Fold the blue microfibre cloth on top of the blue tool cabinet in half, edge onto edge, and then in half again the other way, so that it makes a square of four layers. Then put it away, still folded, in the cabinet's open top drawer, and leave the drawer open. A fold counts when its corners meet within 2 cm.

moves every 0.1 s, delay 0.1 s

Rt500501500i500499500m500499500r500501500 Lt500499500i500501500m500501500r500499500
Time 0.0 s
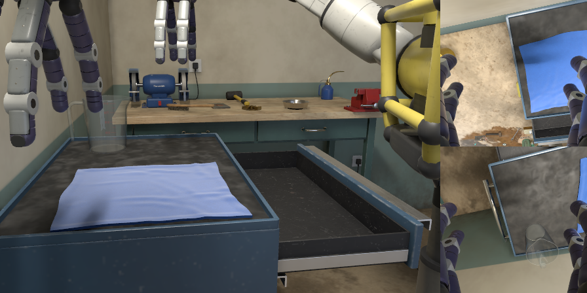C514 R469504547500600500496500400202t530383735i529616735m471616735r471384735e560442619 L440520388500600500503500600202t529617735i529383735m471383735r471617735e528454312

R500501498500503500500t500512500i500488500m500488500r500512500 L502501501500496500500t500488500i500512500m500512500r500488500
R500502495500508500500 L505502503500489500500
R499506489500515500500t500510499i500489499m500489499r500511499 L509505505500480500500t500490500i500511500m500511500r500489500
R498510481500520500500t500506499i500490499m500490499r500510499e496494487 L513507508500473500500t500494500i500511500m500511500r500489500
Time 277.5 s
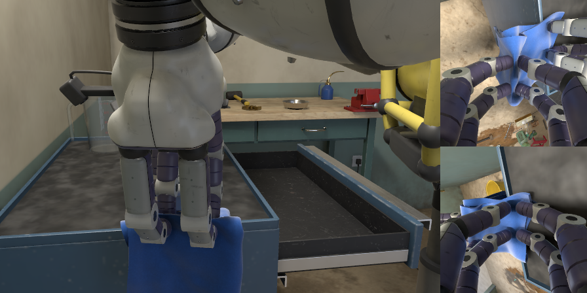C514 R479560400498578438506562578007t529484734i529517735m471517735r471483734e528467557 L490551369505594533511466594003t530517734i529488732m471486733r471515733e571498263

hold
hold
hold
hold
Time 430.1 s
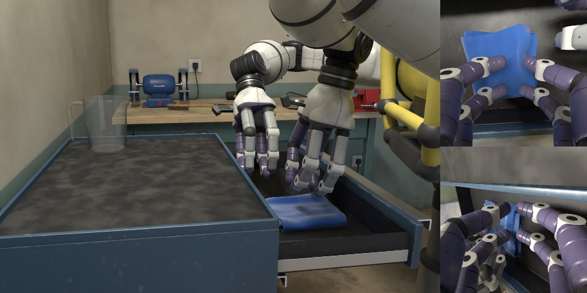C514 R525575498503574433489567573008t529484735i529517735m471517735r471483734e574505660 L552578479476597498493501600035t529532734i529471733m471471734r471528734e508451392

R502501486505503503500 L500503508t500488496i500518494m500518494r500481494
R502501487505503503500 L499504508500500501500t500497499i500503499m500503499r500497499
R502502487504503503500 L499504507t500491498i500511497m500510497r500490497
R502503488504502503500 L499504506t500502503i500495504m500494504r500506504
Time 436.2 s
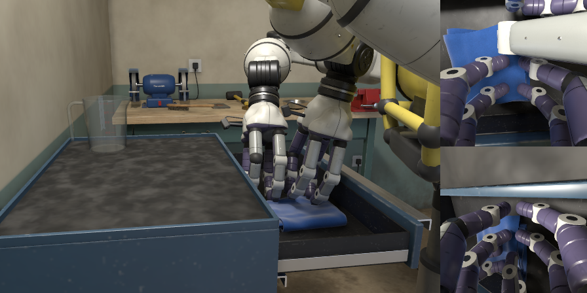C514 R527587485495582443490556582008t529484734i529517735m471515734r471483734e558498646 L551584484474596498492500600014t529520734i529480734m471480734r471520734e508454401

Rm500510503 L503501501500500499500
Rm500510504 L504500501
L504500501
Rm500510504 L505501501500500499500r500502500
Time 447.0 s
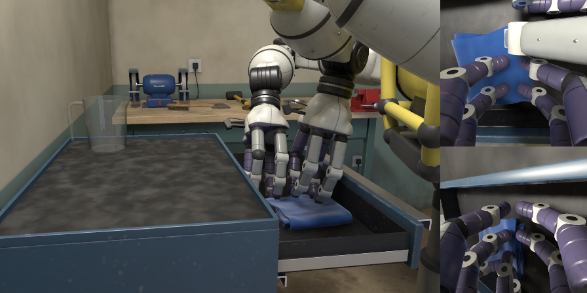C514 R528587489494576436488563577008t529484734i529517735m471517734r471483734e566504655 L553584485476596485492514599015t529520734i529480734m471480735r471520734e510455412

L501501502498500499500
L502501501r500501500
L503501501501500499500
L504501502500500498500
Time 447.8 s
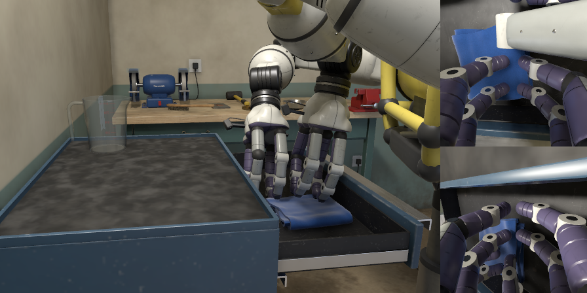C514 R528586489494576436488563576008t529484734i529517735m471517735r471483734e566504655 L556584486480596481493517598015t529520734i529480734m471480735r471520735e509457414

L503501502
L503501501501500498500r500502500
L503501501
L502500501500500499500
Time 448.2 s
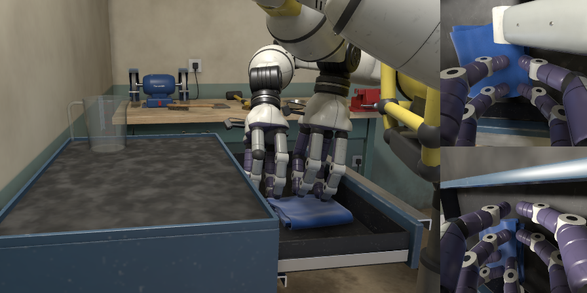C514 R528586489494576436488563576008t529484734i529517735m471517734r471483734e566504655 L557584487482597482493517598015t529520734i529480734m471480735r471520734e509458414

Lr500502501
hold
L500501500r500502501
Lr500502501
hold
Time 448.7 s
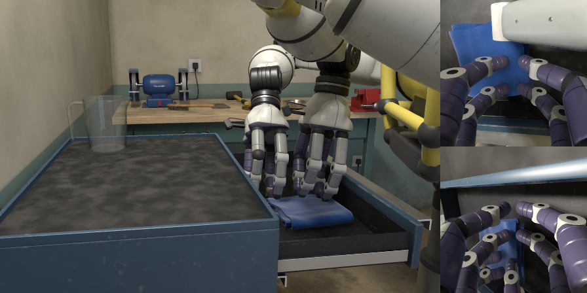C514 R528586489494576436488563576008t529484734i529517735m471517734r471483734e566504655 L558584487483597482493517598015t529520734i529480734m471480735r471520735e509458414

hold
L500502500
L500503500
L500504500
hold
L500503500
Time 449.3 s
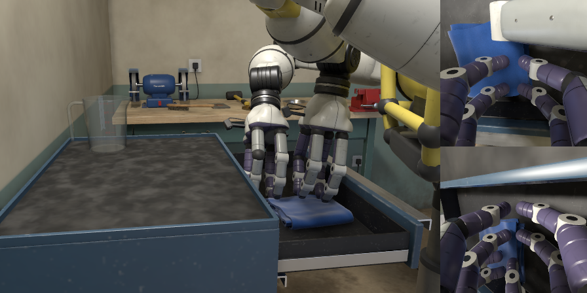C514 R528586489494576436488563576008t529484734i529517735m471517734r471483734e566504655 L558585487483597482493517598015t529520734i529480734m471480735r471520735e508459414

L500502500
L500500500
L500498500
L500497500
L500496500
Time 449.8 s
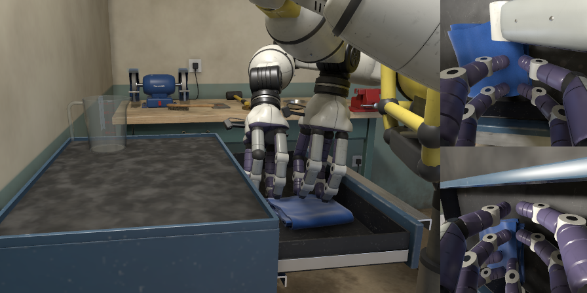C514 R528586489494576436488563576008t529484734i529517735m471517734r471483734e566504655 L558584487483597482493517598015t529520734i529480734m471480735r471520735e509458414

L500494500
L500494500
Rm500517506 L497495499
L494496498500500502500r500500499
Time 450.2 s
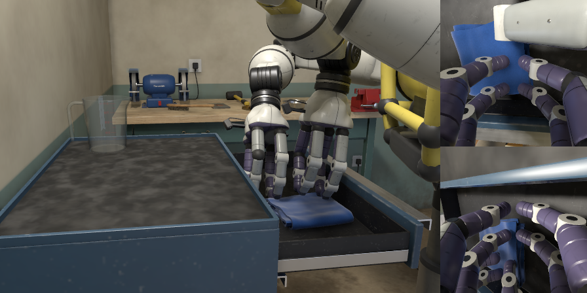C514 R528586489494576436488563576008t529484734i529517735m471517734r471483734e566504655 L558582487483597482493517598015t529520734i529480734m471480735r471522735e509457413

L493497498500500503500r500499499
L494500498499501504500
L494503498499501504500r500499500
L495505499500501503500
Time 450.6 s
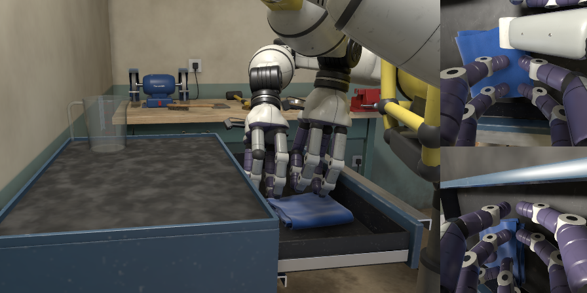C514 R528586489494576436488563577008t529484734i529517735m471517735r471483734e566504655 L555581486478596481493517598015t529520734i529480734m471480735r471521734e510455413

L497505500
L499506500e502498503
L500505500e502498503
Le501500502
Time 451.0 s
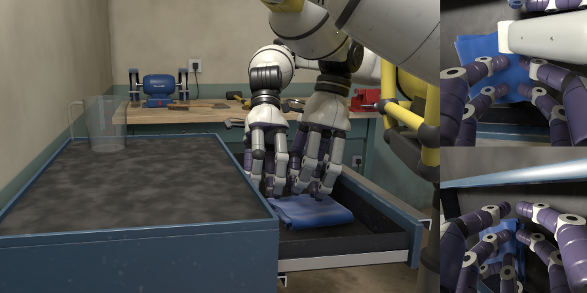C514 R528586489494576436488563577008t529484734i529517735m471517735r471483734e566504655 L554584486477595482493517598015t529520734i529480734m471480735r471520734e511455414

L500501500
L501501501500500499500
L502501501500499498500
L503501501500499498500
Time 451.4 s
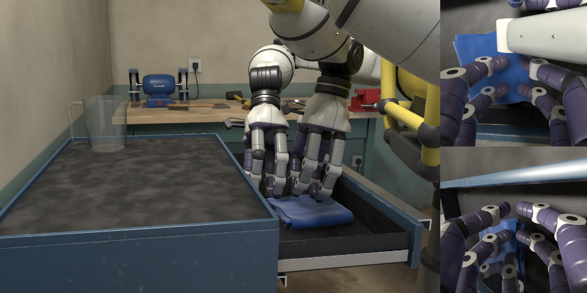C514 R528586489494576436488563577008t529484734i529517735m471517735r471483734e566504655 L554584486477596482493517598015t529520734i529480734m471480735r471520734e510455414

L504501501500500498500
Rm500517505 L504501501500500498500
L503501501500500497500
L503501501500499497500r500501501
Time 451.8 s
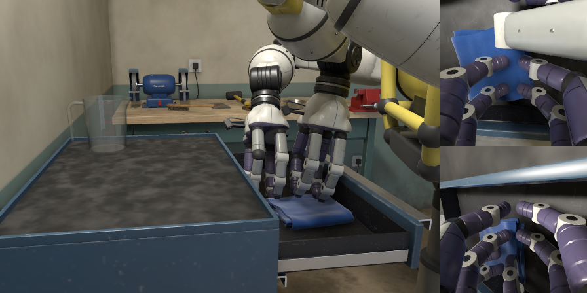C514 R528586489494576436488563577008t529484734i529517735m471517735r471483734e566504655 L556584487480596482493517598015t529520734i529480734m471480735r471520734e509457414

L503501501500499497500
L504501501
Rm500518505 L503501501500500498500
L503501501
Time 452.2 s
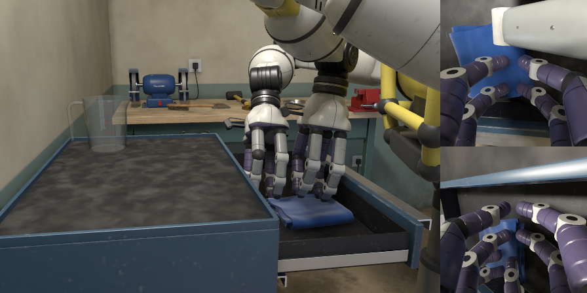C514 R528586489494576436488563577008t529484734i529517735m471517735r471483734e566504655 L557584487484597481493518598015t529520734i529480734m471480735r471519735e508458413

R499504500 L502501501501500498500r500502500
hold
hold
hold
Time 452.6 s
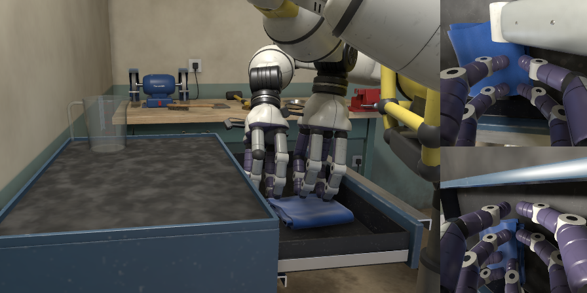C514 R528587489494576436488563577008t529484734i529517735m471517734r471483734e566504655 L558585487486597482493517598015t529520734i529480734m471480735r471519734e508459412

L501503500r500503501
L500504500
L500503500
L500502500
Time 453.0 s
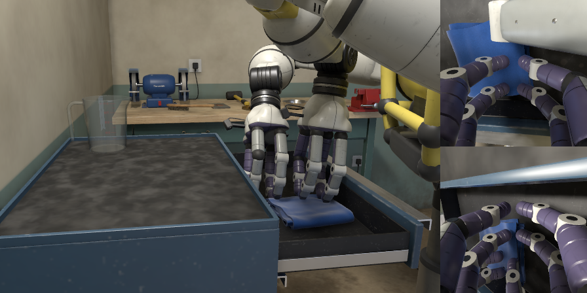C514 R528587489494576436488563577008t529484734i529517735m471517734r471483734e566504655 L558585487486597482493517598015t529520734i529480734m471480735r471519734e508459412

Lr500503502
R499502500 L500500500
R499500501 L500497500
R499498501 L500495500
R499496501m500516505 L500494500r500503501
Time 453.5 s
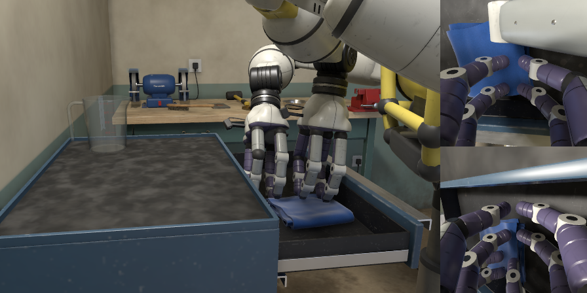C514 R528586489494576436488563577008t529484734i529517735m471519735r471483734e567504655 L558584487486597482493517598015t529520734i529480734m471480735r471520735e508459412

R499491502m500514504 L499490497501500500500r500503501
R499487503m500511503 L498486493502500500500
R499487503m500506501 L498487488503500500500r500500499
R500491502m500499500 L497491485503500499500r500498499
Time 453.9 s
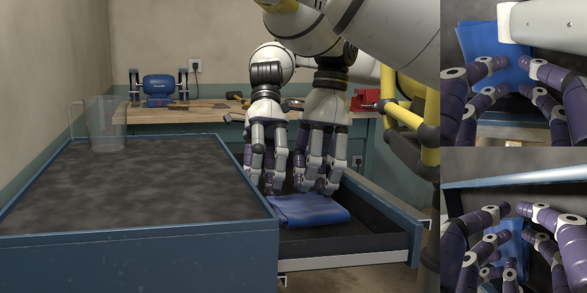C514 R528581490493576436488563577008t529484734i529517735m471531739r471483734e568502656 L558580485486598485493514599015t529520734i529480734m471480735r471523736e507456405

R499494501500499500500m500489497 L498495483503501499500
R499496501m500486496 L498497481502501499500
R500497501500499499500 L500498479502502499500
Rm500494498 L499499479502502498500r500499500
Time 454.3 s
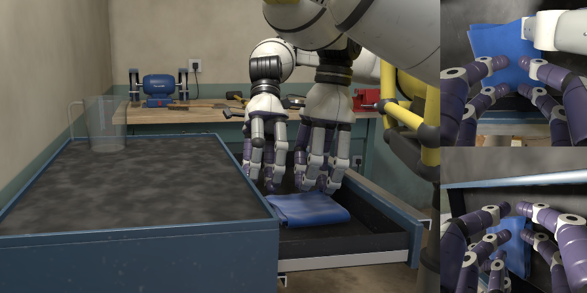C514 R528579491494577436487563577008t529484735i529517735m471521736r471483734e569501656 L557578478486599490495509599015t529520734i529480734m471480735r471521735e505456393

R499499501500499499500e500496499 L499499478501503498500
R499499501500499498500e499497499 L499499478501503498500e499501472
L499499478501503498500
R500499500500499498500 L497499478501502498500
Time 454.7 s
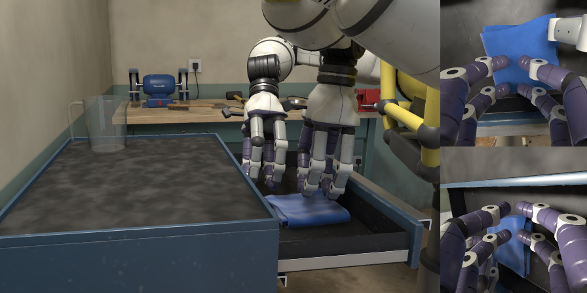C514 R527578491496576436488564576008t529484735i529517735m471517735r471483734e569501656 L557577469488599494500506600015t529520734i529480734m471480735r471520735e504457379

R500500499501499498500 L496500477501502497500
R501498499501499497500 L494499477501503496500
R502498498502499496500 L492499477501503494500
R502499497502499495500 L490499478501503493500
